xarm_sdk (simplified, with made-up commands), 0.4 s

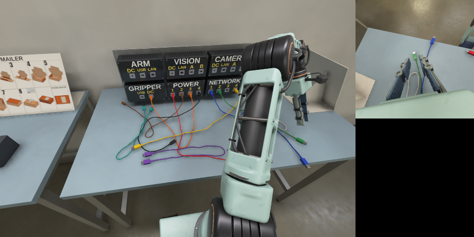R 362 -467 116, -50 -28 -82, -50 86 1, 30. Base. Head -8 45. Camera 1 124 558, 70 -10 -71, -14 -99 0
arm.set_servo_cartesian([362.4, -467.3, 115.6, 179.1, -35.3, -149.4])
arm.set_gripper_position(185)
base.move(0.0, 0.0, 0.0)
head.move(-8.0, 45.1)

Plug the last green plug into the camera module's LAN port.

arm.set_servo_cartesian([350.2, -475.6, 87.7, 179.1, -35.3, -148.3])
base.move(-0.1, -0.1, 0.0)
head.move(-8.0, 45.2)
